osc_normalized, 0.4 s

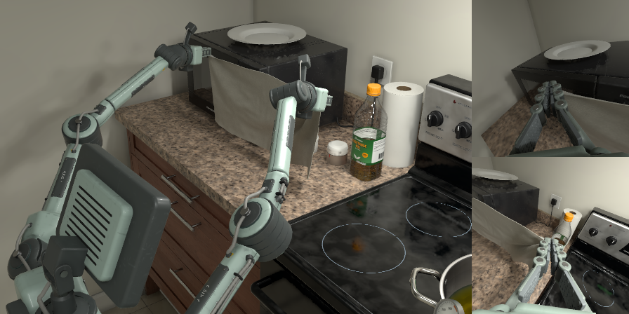R 801 193 287, 82 44 -38, 47 -88 0, 2. L 776 721 284, 80 56 -21, 57 -82 0, 1. Camera -82 -768 804, 48 74 -46, 83 -55 -2

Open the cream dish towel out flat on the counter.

[0.008, -0.001, -0.004, 0.000, -0.005, -0.003, 0.92, 0.007, -0.001, -0.001, 0.000, 0.000, 0.000, 1.00]
